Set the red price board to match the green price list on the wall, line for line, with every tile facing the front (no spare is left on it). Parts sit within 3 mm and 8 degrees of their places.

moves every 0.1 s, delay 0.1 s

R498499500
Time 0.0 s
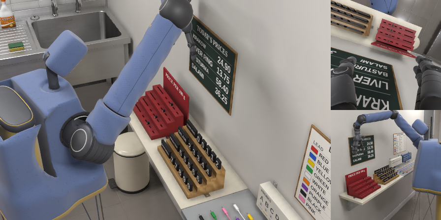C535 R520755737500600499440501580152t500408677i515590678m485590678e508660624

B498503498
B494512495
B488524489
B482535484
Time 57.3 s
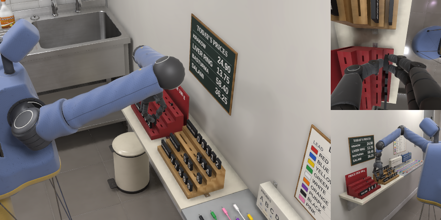C535 R486834704508600502408508462007t500485675i515515678m485514678e503709603

R498513501e505512501
hold
hold
hold
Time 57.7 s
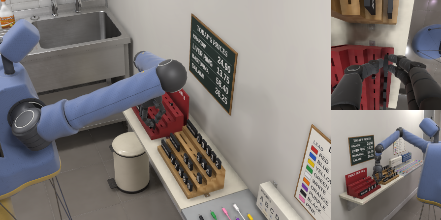C535 R486839704508600503408508462007t500485675i515515678m485514678e504712604

R499501500499498502500
R499504499499497503500t500510496i500489495
R499506499
R499506500
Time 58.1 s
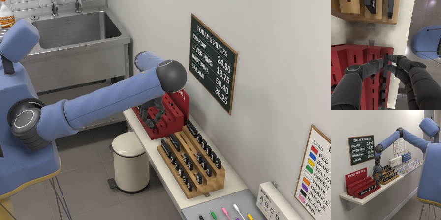C535 R486840704505600502409505460007t500485675i515515677m485514678e505713604

R499505500
R499504500
R499504500
R499504501
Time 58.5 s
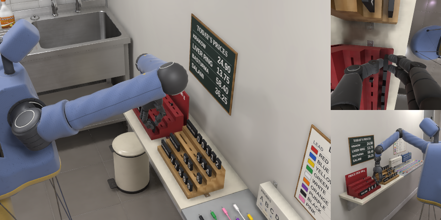C535 R486843704505600502409505460007t500485675i515515677m485514678e505715604

hold
hold
R498499500
hold
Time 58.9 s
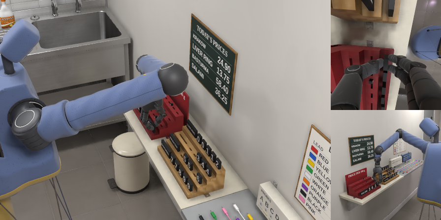C535 R486844704505600502409505460007t500485675i515515677m485514678e506716604

hold
hold
R498501500502500494500t500508497i500490496m500490496
R497503500505500487500t500507498i500491497m500491497
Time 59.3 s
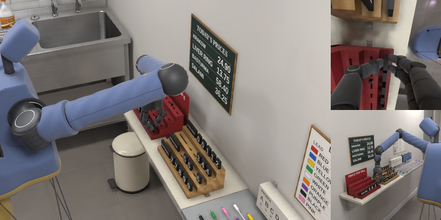C535 R486844704508600504409509460007t500485675i515515677m485514678e505715604

R496503499506500484500t500506498i500492497m500492497e497494508
R495503499506500483500i500493497e497493511
R495503500507500483500m500493498e497496515
R496504499506500485500t500507497i500494498m500494498e497499516
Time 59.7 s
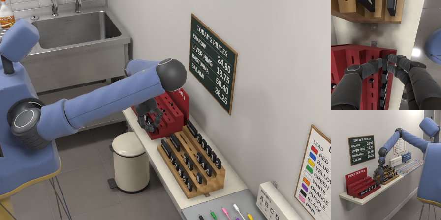C535 R485846704530594513414533461008t500483677i515514677m485514677e504713609

R498502500504500490500i500495498e499501511
Rt500507497m500495498
Ri500495499
hold
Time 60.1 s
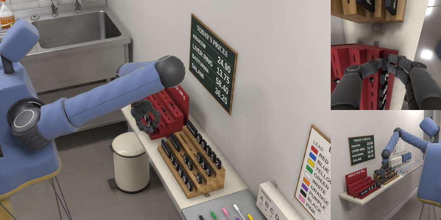C535 R485847703538591516417541463009t500482677i515515677m485514677e503712612

Rt500505498i500496499m500496499
R500499501t500502500i500499500m500498500
Rt500499500i500501500m500501500
Rt500498500i500502500m500502500
Rt500496500i500503500m500503500
Rt500495500i500503500m500503500
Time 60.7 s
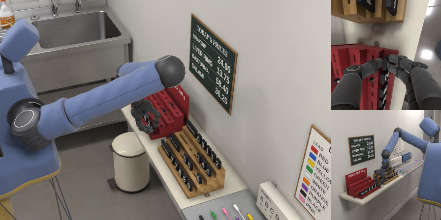C535 R485847703538591516417542463012t500483676i515518677m485517678e503712613

Rt500494501
Rt500493501i500501499
R498498500t500497500i500501500m500502500
R498493500
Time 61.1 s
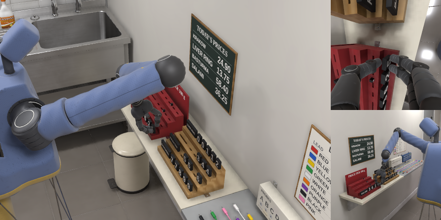C535 R485847703538591516417542463021t500476677i515520677m485520678e503712613

R498485500i500501501
R498474499i500501501m500501500e495484487
R499465495i500501501e493478480
R504464481e495479464
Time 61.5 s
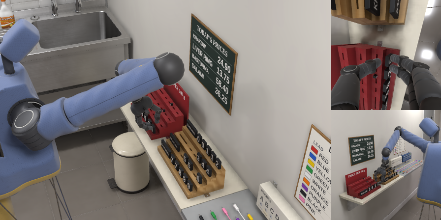C535 R485837703538591516417542463022t500476676i515521678m485521678e501705608

R511469467500501500500e498486448
R516481457e501497438
R519491453e501504436
R520497452e501510435
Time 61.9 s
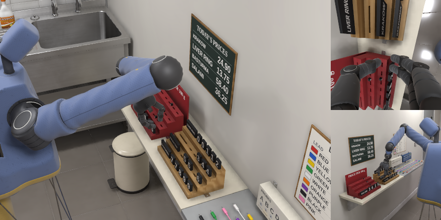C535 R491829686538591517417542464022t500476676i515521678m485521678e500702585

R519500453e500514434
R517507456500501500500e499520441
R516514462e500523451
R511518477
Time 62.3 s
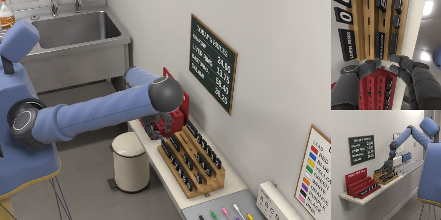C535 R500832667538591517416542464022t500476676i515521678m485521678e500709561

R505518490
R501511499
hold
hold
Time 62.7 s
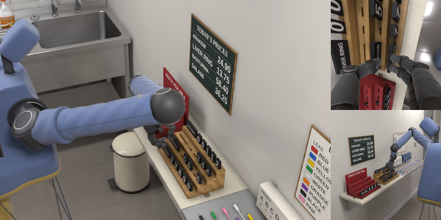C535 R502837665538591516416542464022t500476676i515521678m485521678e501713558

hold
hold
hold
R498505500
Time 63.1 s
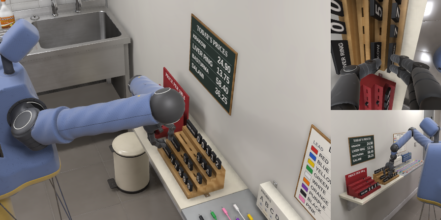C535 R502837664538591516416542464022t500476676i515521678m485521678e501713558

R498511500499500500500
R499516500
R500517501
R499515500e504511503
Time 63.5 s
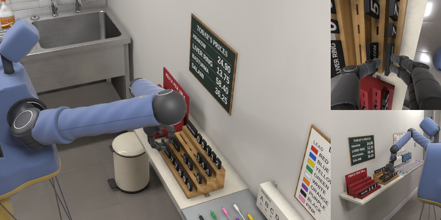C535 R502843664538591516416541464022t500476676i515521678m485521678e503717560

R498511500
R498505501
hold
R499499500
